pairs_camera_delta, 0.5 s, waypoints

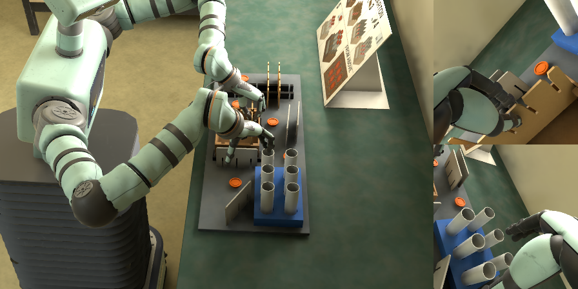R 70 20 1342, 2 73 68, 89 -32 32, 81, tips 13 -10 103, 18 89 104, 3 90 105. L 95 -75 1606, 9 75 66, -99 1 12, 0, tips 13 -34 104, 20 -45 105, 6 -45 105. Base. Camera 1146, -2 -73 -68

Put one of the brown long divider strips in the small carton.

R: position x=+0 y=+0 z=+0 thumb thumb_x=+0 thumb_y=+0 thumb_z=+0 index index_x=+0 index_y=+0 index_z=+0 middle middle_x=+0 middle_y=+0 middle_z=+0 | L: position x=+0 y=+17 z=+16 rotation rx=-0.3 ry=-0.1 rz=+0.9 thumb thumb_x=+1 thumb_y=-9 thumb_z=-3 index index_x=-1 index_y=+3 index_z=-2 middle middle_x=-1 middle_y=+4 middle_z=-2 | base forward=+0 left=+0 turn_left=+0.0
